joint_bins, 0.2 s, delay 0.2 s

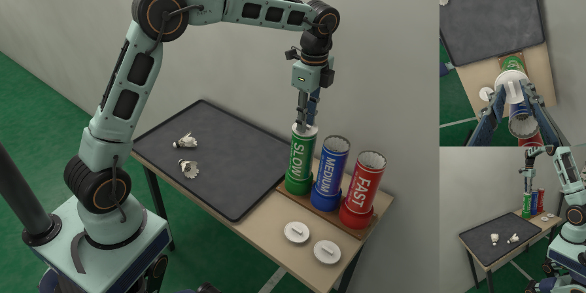R joints 13 31 -23 79 12 72 62, 513 -263 272, 0 0 -100, 99 -16 0, 30. Torso joints 280. Camera -214 -517 845, 60 46 -66, 56 -82 -6

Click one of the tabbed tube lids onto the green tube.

128 126 128 124 127 133 129 56 128
